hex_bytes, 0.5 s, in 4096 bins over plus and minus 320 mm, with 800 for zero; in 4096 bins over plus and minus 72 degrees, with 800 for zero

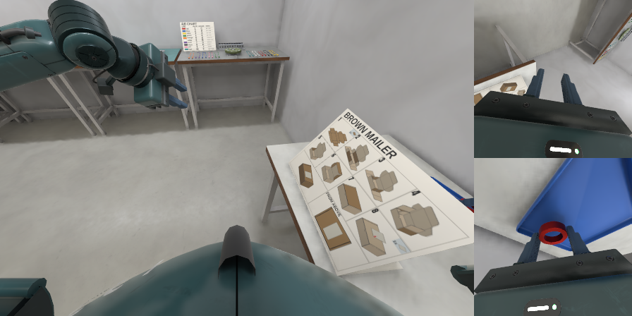R 784 485 258, 13 91 38, -95 0 32, 53. L -147 180 411, 30 69 66, -4 -68 73, 35. Base. Head 0 45. Camera 530, 0 71 71, 100 0 0

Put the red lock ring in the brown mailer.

60E97161F7E682F7BB9CC800800800800800800AE1800800800800800
